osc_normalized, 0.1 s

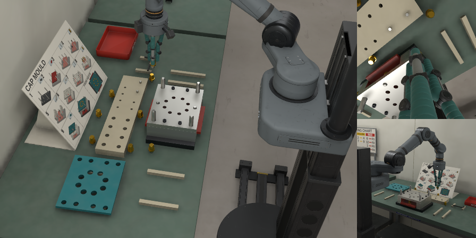R 560 -246 177, 1 0 -100, 10 -100 0, 17. Base. Camera 275 1214 1304, 9 -71 -70, -99 -16 4

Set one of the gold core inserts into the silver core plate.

[-0.093, 0.101, 0.032, 0.000, 0.000, 0.000, 1.00, 0.000, 0.000, 0.000]
